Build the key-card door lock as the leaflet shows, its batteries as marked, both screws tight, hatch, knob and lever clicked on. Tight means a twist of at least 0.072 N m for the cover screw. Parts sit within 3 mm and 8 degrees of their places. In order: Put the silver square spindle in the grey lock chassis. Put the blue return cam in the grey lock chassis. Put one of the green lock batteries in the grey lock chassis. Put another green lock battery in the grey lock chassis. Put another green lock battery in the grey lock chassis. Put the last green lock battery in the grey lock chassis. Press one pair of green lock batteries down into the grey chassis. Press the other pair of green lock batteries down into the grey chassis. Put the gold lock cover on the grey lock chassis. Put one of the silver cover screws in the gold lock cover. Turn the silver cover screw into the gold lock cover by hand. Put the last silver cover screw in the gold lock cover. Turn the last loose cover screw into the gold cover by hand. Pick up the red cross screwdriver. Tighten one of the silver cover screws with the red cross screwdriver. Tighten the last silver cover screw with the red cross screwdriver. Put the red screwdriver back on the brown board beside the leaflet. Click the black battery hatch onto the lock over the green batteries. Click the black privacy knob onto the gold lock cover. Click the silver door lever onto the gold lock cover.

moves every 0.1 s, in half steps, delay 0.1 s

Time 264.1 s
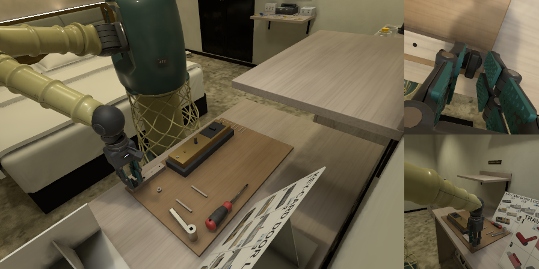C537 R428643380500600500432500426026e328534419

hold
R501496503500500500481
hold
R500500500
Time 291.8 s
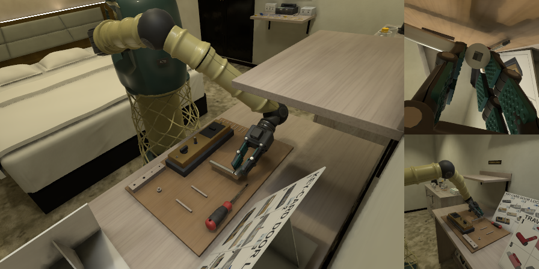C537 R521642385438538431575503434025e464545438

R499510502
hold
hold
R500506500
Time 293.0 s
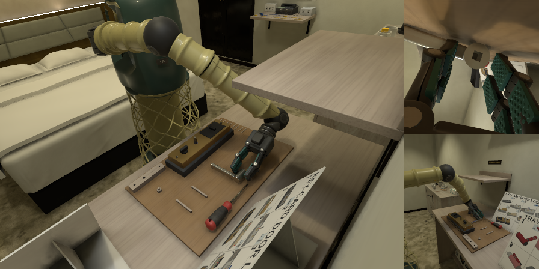C537 R521645386438538431575503434044e465546439

R492456499504470499500e464426489
R484470498511444500486e436406477
R477482498515428499500e420396475
R477490500517422500500e408402473
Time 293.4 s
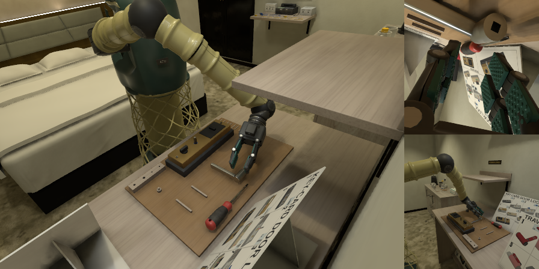C537 R518638385466543416594506465030e453527435

R478496503517420500500e398416470
R477500504517418500500e386428467
R477504504517418500500e374444461
R477504504517418500500e361462456
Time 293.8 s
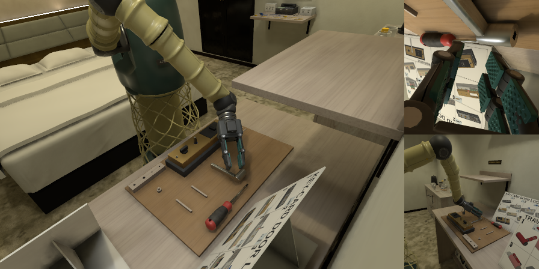C537 R514637387519553417596507526030e430511429

R477506504517422500500e353482453
R479508505517428500500e355502454
R482514504513446498500e383522458
R489518502507466498500e405546457
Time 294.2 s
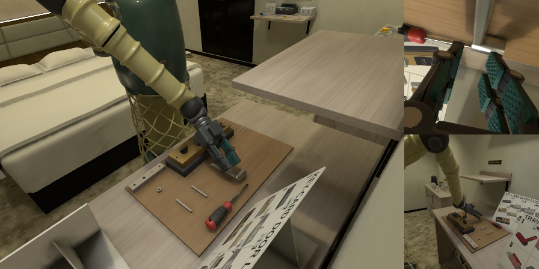C537 R510639388555560443571501570030e402511420

R496514499503484499500e439542469
Re472520488
hold
hold
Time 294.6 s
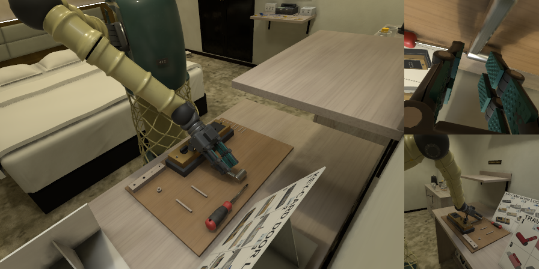C537 R509641388559561447566500575030e394516416

R503510499500498500500e487520489
R505522498502496501500e478540479
R503524499e478542479
R500520500e484534486
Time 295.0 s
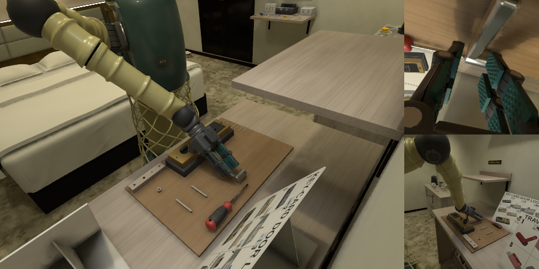C537 R509644388560562449565500576030e392520414

hold
R500502500
hold
R500500500498500499477
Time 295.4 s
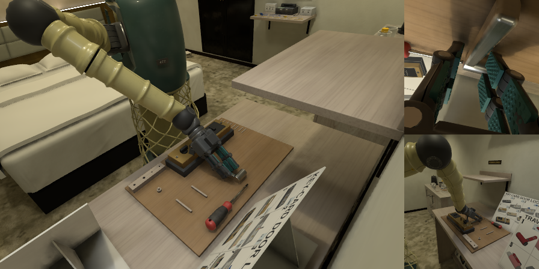C537 R509646388560561449565500576030e390524412

hold
hold
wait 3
R502498501
R502488501e492496499
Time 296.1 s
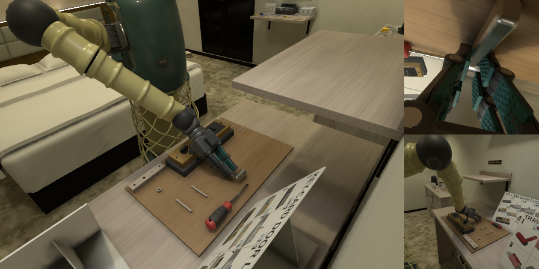C537 R509646388560561448565500576014e390525412

R501478503e483492500
R499482502e485492501
hold
hold
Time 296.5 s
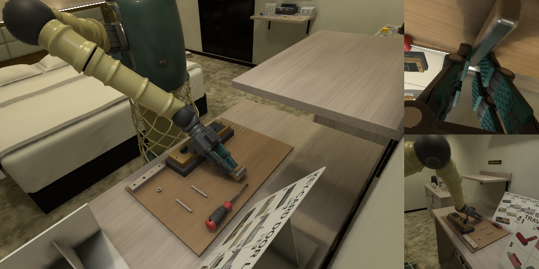C537 R509643388560561448565500576014e388524412

hold
R495478509494500506500
R487458519486500514500
R475446540471500526500
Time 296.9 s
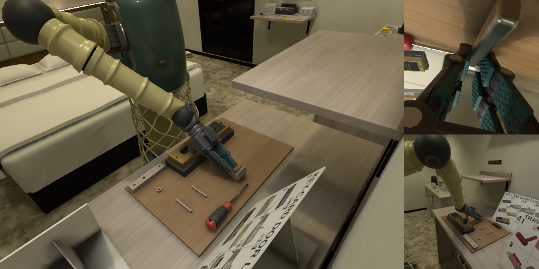C537 R508640389559561447564505576014e391517415

R460444558456502539500e593388572
R449446571443504552500e597416567
R442448579436506558500e589456549
R442456577437506556500e608466554
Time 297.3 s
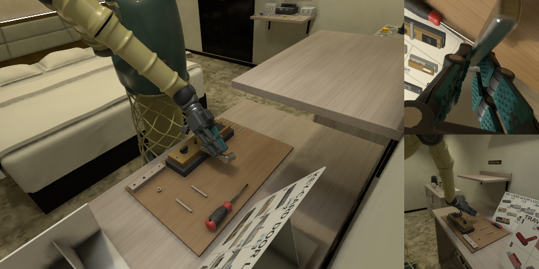C537 R499628402540554426556549566014e408500427

R446460572440504553500e636460577
R451464571443504552500e651468593
R453466570443504552500e643492586
R453474566444504550500e618528556
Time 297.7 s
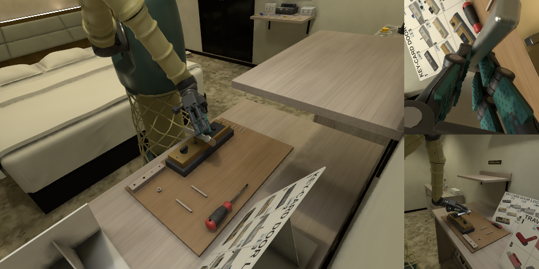C537 R487620417522529407529589535014e436494444

R457490561450504544500e610548544
R465506551460504534500e607556545
R482520532474502520500e582554527
R493528514488502509500e545546506
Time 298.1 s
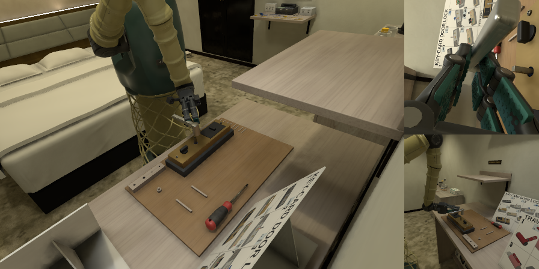C537 R479619429516503401502600504014e457504452

R496520501497502503500
hold
hold
hold
